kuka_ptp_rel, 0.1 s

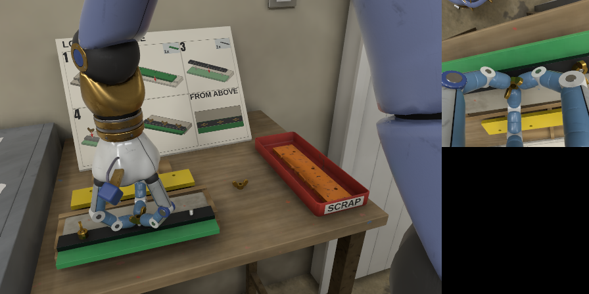R joints 2 23 13 119 -8 39 -13, 448 62 55, 0 0 -100, 87 49 0, 8, tips 0 -15 131, 11 4 131, -8 3 130. Torso joints 530. Base. Camera 57 170 381, 74 -49 -46, -57 -82 -2

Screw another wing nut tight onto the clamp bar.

PTP_REL {A1 -2.28, A2 -0.18, A3 -2.77, A4 0.10, A5 1.80, A6 -0.12, A7 10.29}
GRIP(0.0)
